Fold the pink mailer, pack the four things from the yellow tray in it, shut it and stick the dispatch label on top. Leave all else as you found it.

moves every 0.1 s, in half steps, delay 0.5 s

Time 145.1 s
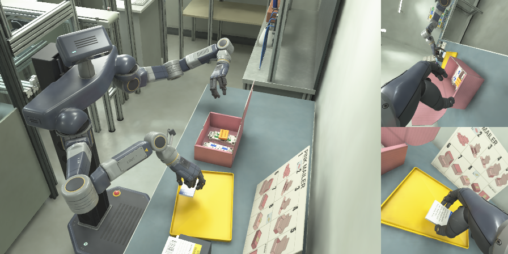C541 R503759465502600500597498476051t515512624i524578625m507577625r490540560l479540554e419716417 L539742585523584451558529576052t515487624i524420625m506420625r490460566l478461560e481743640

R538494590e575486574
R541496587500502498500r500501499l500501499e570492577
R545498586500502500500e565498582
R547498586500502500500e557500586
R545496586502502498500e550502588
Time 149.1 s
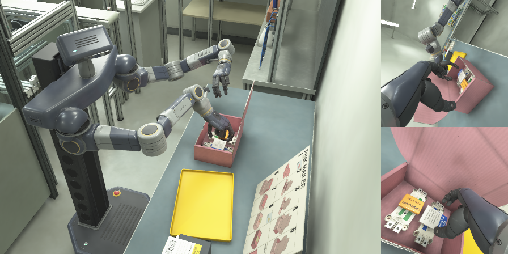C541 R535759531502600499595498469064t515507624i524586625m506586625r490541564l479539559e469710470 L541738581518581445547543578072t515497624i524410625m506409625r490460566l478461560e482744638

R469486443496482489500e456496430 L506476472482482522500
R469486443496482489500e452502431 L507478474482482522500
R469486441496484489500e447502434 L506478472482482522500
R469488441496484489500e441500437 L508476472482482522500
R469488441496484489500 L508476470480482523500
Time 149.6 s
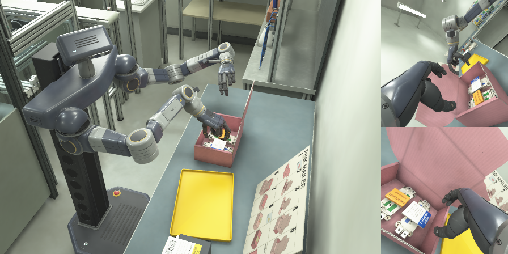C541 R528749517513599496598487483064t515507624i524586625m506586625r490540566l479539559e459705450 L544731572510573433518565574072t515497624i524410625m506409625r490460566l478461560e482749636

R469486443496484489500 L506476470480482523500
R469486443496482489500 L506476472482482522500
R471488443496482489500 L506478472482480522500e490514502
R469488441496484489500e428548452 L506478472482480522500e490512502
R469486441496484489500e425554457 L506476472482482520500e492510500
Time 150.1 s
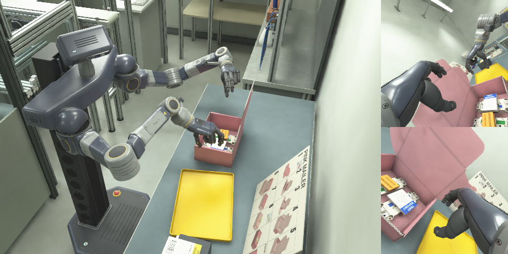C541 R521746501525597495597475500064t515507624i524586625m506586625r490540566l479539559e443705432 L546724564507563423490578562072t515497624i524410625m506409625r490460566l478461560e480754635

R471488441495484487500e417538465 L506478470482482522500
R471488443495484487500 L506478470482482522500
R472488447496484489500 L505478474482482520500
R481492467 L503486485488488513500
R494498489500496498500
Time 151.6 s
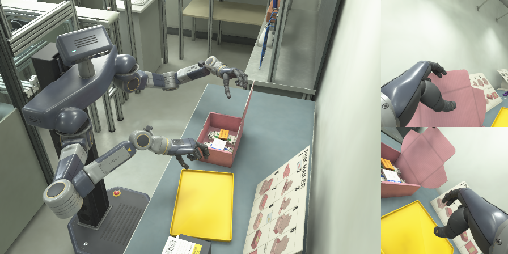C541 R508739473546589497585457529064t515507624i524586625m506586625r490540566l479539559e406720414 L551713549513541410444579527072t515497624i524410625m506409625r490460566l478461560e477758636

B500509500
L498498500 B500523500
R500498508 B499538500
B499549500
B499553500
B499551500
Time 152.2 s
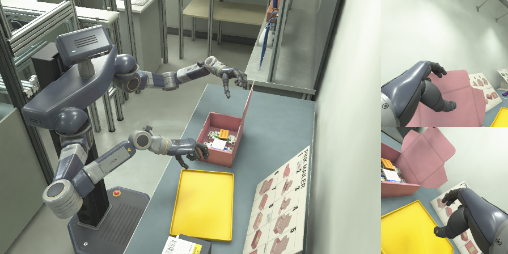C541 R508739473546589497585457529064t515507624i524586625m506586625r490540566l479539559e406720414 L550713549513541410444579527072t515497624i524410625m506409625r490460566l478461560e476758637

B499543500
B500531500
B500515500
hold
hold
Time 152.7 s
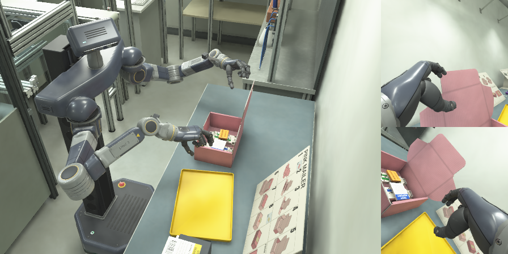C541 R514739494546589497585457529064t515507624i524586625m506586625r490540566l479539559e412720434 L557713570513540410444579527072t515497624i524410625m506409625r490460566l478461560e483758657

hold
hold
hold
hold
hold
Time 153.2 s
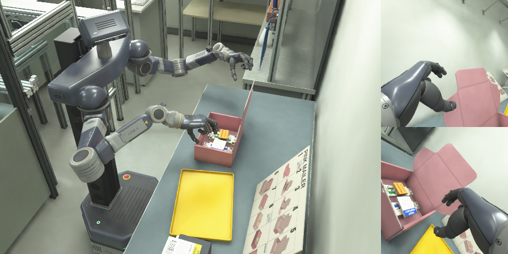C541 R518739507546589497586457529064t515507624i524586625m506586625r490540566l479539559e415720447 L561713583513541410444579527072t515497624i524410625m506409625r490460566l478461560e487758670

hold
Re506514501
Re517550502
R498498502e530580508
Re536592515
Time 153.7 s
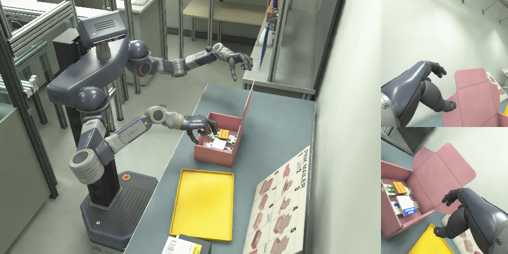C541 R518739507546589497585457529064t515507624i524586625m506586625r490540566l479539559e416720447 L561713583513541410444579527072t515497624i524410625m506409625r490460566l478461560e487758670

Re540592524
Re539586528
Re541580536
Re542576542
R498498502e541570546
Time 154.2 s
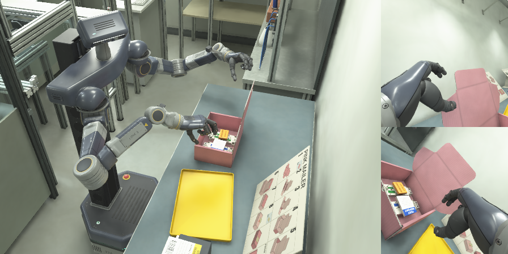C541 R518739507546589497585457529064t515507624i524586625m506586625r490540566l479539559e419730448 L561713583513541410444579527072t515497624i524410625m506409625r490460566l478461560e487758670

Re542564550
Re540558555
Re539552557
Re531536547
hold
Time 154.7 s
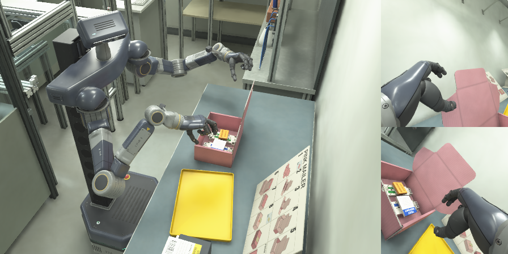C541 R518739507546589497585457529064t515507624i524586625m506586625r490540566l479539559e430753456 L561713583513541410444579527072t515497624i524410625m506409625r490460566l478461560e487758670

hold
R498498492496488491500t500502500i500499500m500498500 L522498481
R499498488492474481500t500505500 L547498463
R501498484493470479500t500509500i499496500m500496499r500500498l500500499 L557500453
R501498484493470479500t500501500i500499500m500499500r500500501l500500501 L551500452e543480462
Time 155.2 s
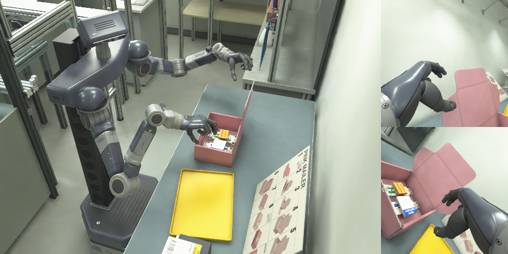C541 R518739507546589497586457529064t515507624i524586625m506586625r490540566l479539559e440768470 L561713583513541410444579527072t515497624i524410625m506409625r490460566l478461560e487758670

R501498485491470477500t500498500m500501500r500500501l500500501 L527504447
R501496487491472477500l500500501 L501508438
R499496486491472479500m500501500 L486510434505502495500
R501498485491470479500 L479508433510508488500
R503498485493470477500 L478506443510510481500e518498470
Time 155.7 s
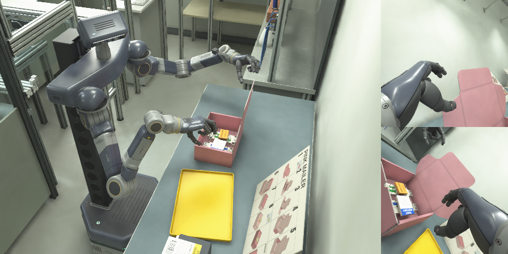C541 R519739505555583501575450543058t515511624i524585625m506584625r490540565l479539559e435773472 L569713576513541410444578528072t515497624i524410625m506409625r490460566l478461560e494756663

R503498485491470479500 L479504461509510474500e511506473
R501498485491470479500 L482502481503508469500
R501498485491470477500 L483500496497508466500
R503498487491472477500 L482498502493508467500
R505498485491472479500 L482500502493506467500t499500500
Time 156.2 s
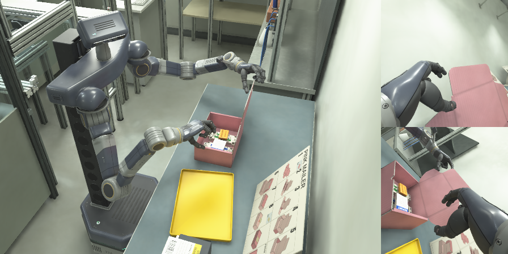C541 R520738502569571512549442565060t515510624i524585625m506585625r490540566l479539560e429778474 L571715559512544411449580532073t515497624i524410625m506409625r490460566l478461560e501754655

R505498485491470479500 L480502502494506464500
R505498485491470479500 L480504500494508464500t496499500
R507498484491472479500 L482508500492508465500t494499500e495522475
R512498481491472479500 L484510499492508465500
R528498478492474481500 L484512499492508465500t492499500
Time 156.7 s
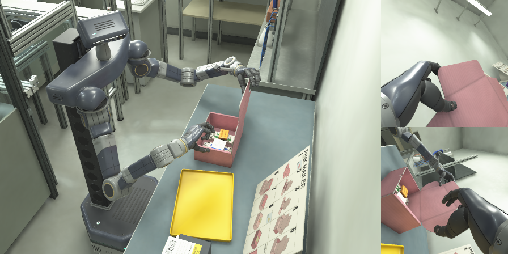C541 R521737498578557527515441579060t515510624i524585625m506585625r490540566l479539560e430777474 L567716554517540410476590536073t517498624i523409625m506409625r490460566l478461560e501760648

R540498477493478485500 L484514499492510465500t491499500i502502501
R528500486496488491500 L485516499496510462500t491500500
L485518497500510463500t492502499i502503500
L484522499498512464500t492503499i502503500
L484528501499514465500t494505499
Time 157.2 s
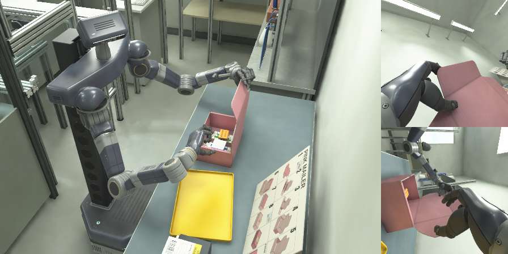C541 R524736493577543547478449583060t515510624i524585625m506585625r490540566l479539560e440769471 L562716556523526406511595529073t519497624i523408625m506409625r490460566l478461560e498768640

L487540499503512469500t496507499
L489548494512506471500t497508499i502501500e507490505
L492550490522494479500t498509499
L494540489524488489500t499509499
R498498500 L497508497507494503500t500508499
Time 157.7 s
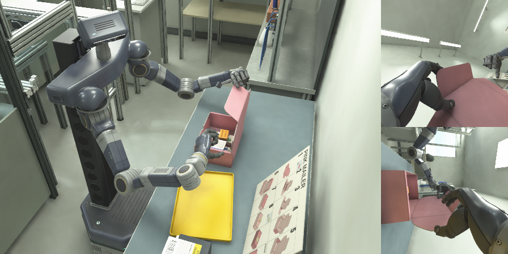C541 R529736491576540552469453582060t515510624i524585625m506585625r490540566l479539560e444765470 L558720556521516404540588524068t513492625i523410625m506409625r490460566l478461560e499769636

L503476505486504513500t501506500
L506460507480502523500t501503500
L506458511484494530500t501500500
L507464523490490531500t502494501i498504500m500502500
L510472539494490528500t502487501i498506500m500505500r500500498l500500498
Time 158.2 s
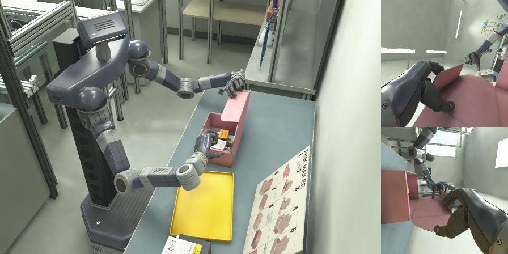C541 R529736491576540551469453582060t515510624i524585625m506585625r490540566l479539560e444765470 L555730555524523406558575533073t511497624i524409625m506409625r490460566l478461560e498769637

L510486567498492517500t502496500i499499500m500500501r501500500l501500500e489500535
L511500590501498504500t501500500m500498500r500500501e492492541
L508512582508502490500i500496500r500500501l500500501e501482535
L504520558516504480500
L500524537521506473500
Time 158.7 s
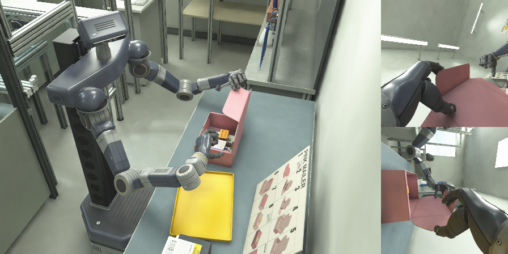C541 R529736491576540551469452582060t515510624i524585625m506585625r490540566l479539560e444765470 L557721557522516404539589524076t513501624i525410625m506409625r490460566l478461560e497772637

L498524521522506471500
L497524513523506473500i500501500
L497526513523506473500
L497526513523506473500
L497524513523506473500
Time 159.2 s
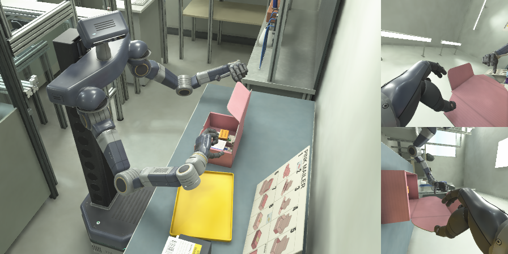C541 R529736491576540551469453582060t515510624i524585625m506585625r490540566l479539560e444765470 L560723576524521405539587529073t515497624i524409625m506409625r490460566l479461560e495769646

L495524513523506473500
L495524513521506475500e505478515
L497514507513504485500
L498504502
L498498500500500498500
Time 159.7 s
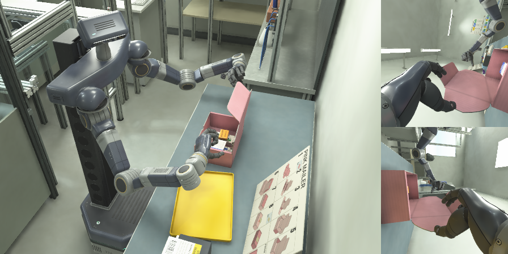C541 R529736491576540551469453582060t515510624i524585625m506585625r490540566l479539560e444765470 L560731581527533410562566543073t515497624i524410625m506409625r490460566l478461560e499762649

hold
hold
hold
hold
L498500500
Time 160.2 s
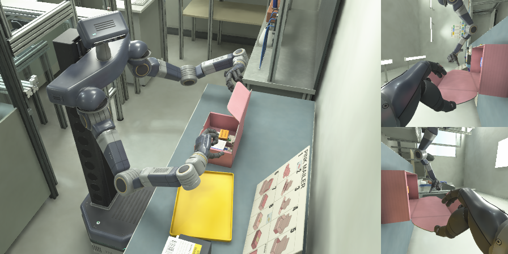C541 R529736491576540551469453582060t515510624i524585625m506585625r490540566l479539560e444765470 L560736584530541414574548548073t515497624i524410625m506409625r490460566l478461560e500758651

R498498502
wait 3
R534496497503500512500 L529496482504500511500t500496500i500506500m500505500
R567494496507500521500 L555494461507500521500
R571496515506500519500 L547496443506500519500t500496500m500505500
R555498535503502514500e533470511 L523496436505498513500t500499500i500501500m500501500
R524494544502512510500e502508508 L495494450504486509500t500492500i500504500m500504500r500500499l501500499
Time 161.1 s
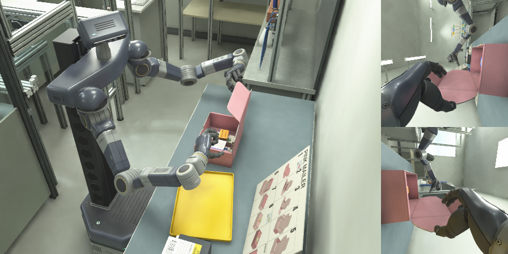C541 R530736491576540551469453582060t515510624i524585625m506585625r490540566l479539560e444765470 L560736584530540414574547548073t515497624i524410625m506409625r490460566l478461560e500758651

R498494539504524507500 L477494470502476508500t500498500i500501500m500501500r500499500l501500500
R486494528506530507500 L473494487500470508500t500494500i500503500m500504500r500500499l500500499e462550535
R481494516506532507500 L474494495500468510500t500501500i500498500m500499500r500500501l500500501
R483496514504532511500 L477494497503468512500
R485496514503528512500 L479494496504472511500t501500500
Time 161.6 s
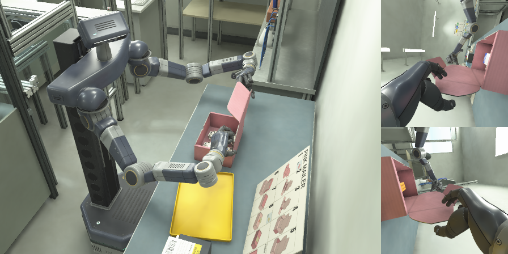C541 R545735495570549553478445580060t515510624i524585625m506585625r490540566l479539560e453756471 L570735571524549416566555551063t515493625i524415625m506414625r490460566l478461560e507751643

R490496508502516508500 L485496497504484507500
Rt501503501 L491498498500494502500t501497500r500500499l500500499
L498498498t502496500
Rt502504501
R497498503t501501500i500496500m500496500 Lt501498500i500504500m500504500
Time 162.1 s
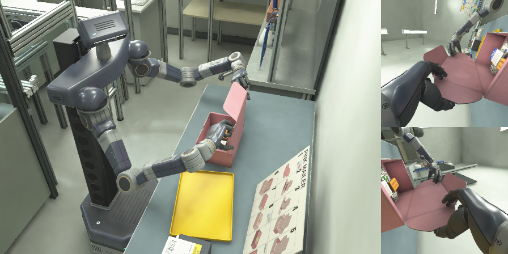C541 R542734500577553535503441581063t514507624i524585625m506585625r490540566l479539560e445767472 L565735569541553426545559567062t514493624i524416625m506416625r490460566l479461560e499761650

R495496505500504500500t501500500i500495500m500495500 L494496499500498502500t501500500i500505500m500505500
R493496506500506502500i500495500m500495500 L492498500501496504500i500505500
R493498506501506504500t501500500i500495500m500495500 L490498500501494504500i500505500m500505500
R493498506503506503500i500495500m500495500 L492498500501494504500i500505500m500499500
R493498506503506503500i500495500m500501500 L492498500501494504500i500505500m500499500
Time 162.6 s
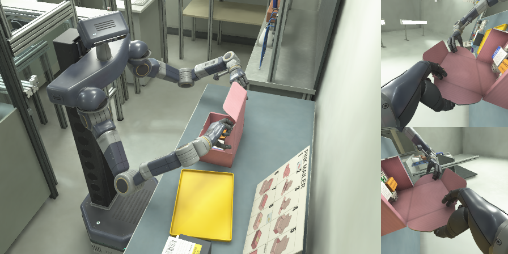C541 R541734501577556530511441580063t514507625i524585625m506585625r490540566l479539560e443768472 L564735568545556430538559571062t515493624i524416625m506415625r490460566l479461559e497762652

R493500506501506504500i500495500m500502500 L492498500501494504500i500505500
R493500506501506504500i500495500 L492498500501494504500i500505500
R493498506501506504500i500495500 L489498498501494504500i500505500
R493498504503506503500i500495500 L491498498501494504500i500505500
R493498504503506503500i500495500 L492498500501494504500i500505500
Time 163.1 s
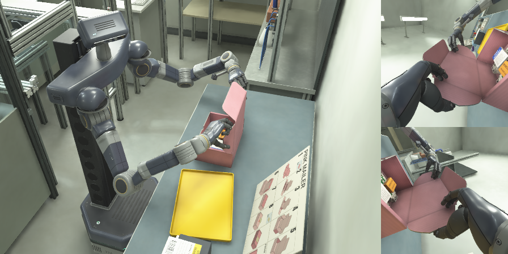C541 R540734502578557528516440578059t514504624i524576625m506578625r490540566l479539560e442770473 L562734568546557432533560573058t514495624i524424625m506420625r490460566l479461559e496763654

R495498505501506504500i500494500 L492498500501494504500i500505500
R493498506501506504500i500494500 L491498498501494504500i500505500
R493498506501508504500i500494500 L491498498501494504500i500505500
R493498506503508503500i500494500 L491498498501494504500i500505500e496494511
R493498508503506503500i500494500 L489498498501492504500i500505500e496494511
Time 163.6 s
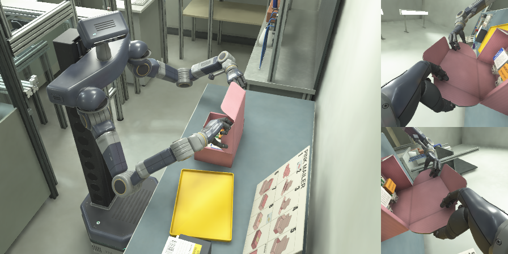C541 R539734503577559525522439576057t514503624i524569626m506580625r490540566l479539560e440770473 L561735568547560435527560575055t514495624i524431625m506419625r490460566l479461559e495764655

R493498508501506504500i500494500 L489496498501492504500i500505500
R494498510500506502500i500494500 L489498494500494502500i500505500
R494498510500508502500i500494500e495502497 L489498494500494502500i500505500
R494498511502508502500t501508500i499497498m500497499r500500499l500500499e493502497 L489498494500492502500i500506500
R494498511502508500500t502516500i498496497m500493499r500500497l500500497 L488498492500492500500t501494500i500502499m500501500
